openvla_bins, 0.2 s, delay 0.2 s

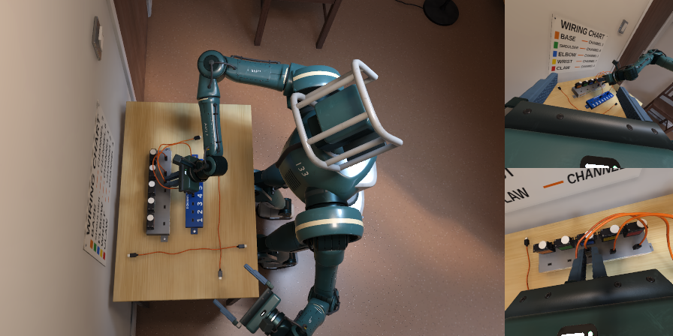R -274 45 1449, -77 25 58, -4 -94 34, 12. L -51 312 1170, -75 -61 25, 66 -71 25, 110. Base. Camera 1505, 13 -35 -93

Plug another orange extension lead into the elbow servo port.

127 131 133 128 128 128 0 128 128 128 128 128 128 255 128 128 128
